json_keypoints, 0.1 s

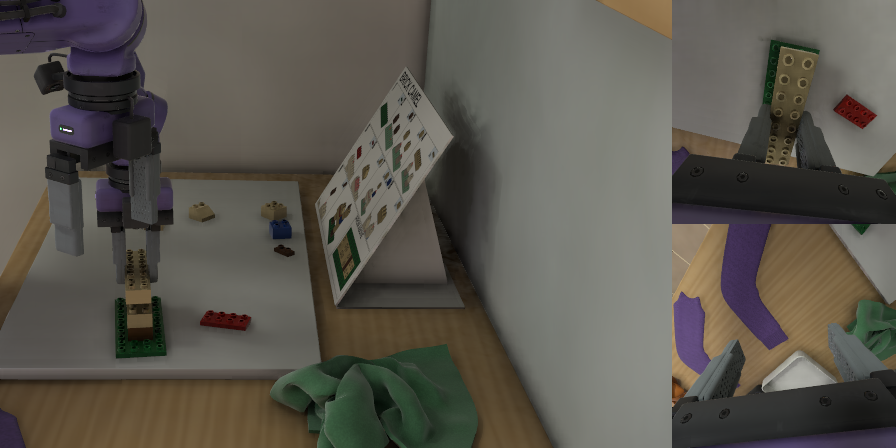R 454 -318 281, 0 0 -100, 56 83 0, 94. L 438 -21 97, 0 0 -100, 99 16 0, 30. Base. Camera 617 -1268 662, 6 93 -37, 100 -5 5
{"right": {"points": [453.5, -318.4, 401.2, 421.8, -365.5, 281.1, 486.2, -271.4, 281.3]}, "left": {"points": [437.4, -20.5, 216.8, 462.5, -16.4, 96.8, 412.7, -24.6, 96.7]}, "base": [0.0, 0.0, 0.000]}

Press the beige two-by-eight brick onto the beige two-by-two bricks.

{"right": {"points": [453.4, -318.0, 401.3, 421.7, -365.2, 281.2, 486.1, -271.1, 281.4]}, "left": {"points": [437.1, -19.2, 213.3, 447.4, -18.1, 93.4, 427.6, -21.3, 93.3]}, "base": [-0.1, 0.0, 0.000]}
